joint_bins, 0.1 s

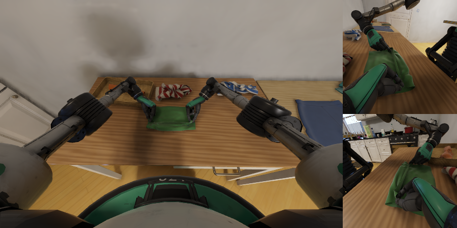R joints 61 12 -67 23 108 -99 -70, 435 -119 842, -67 1 -74, 1 100 0, 0, tips 15 45 124, 17 58 125, 7 45 62, -10 43 56, -22 42 51. L joints 61 7 -50 16 90 -103 -74, 437 123 844, -67 0 -74, 1 100 -1, 0, tips 6 -47 123, 17 -52 125, 6 -47 64, -10 -44 56, -22 -42 51. Torso joints 334. Base. Head 0 52. Camera 94 0 1381, 58 0 -81, 0 -100 0

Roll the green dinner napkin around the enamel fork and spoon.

128 128 128 128 128 128 128 0 127 115 131 126 138 130 128 128 130 129 127 130 128 127 129 128 128 128 128 128 128 128 0 127 142 132 126 117 131 128 129 131 128 128 130 129 130 129 128 128 128 128 128 128
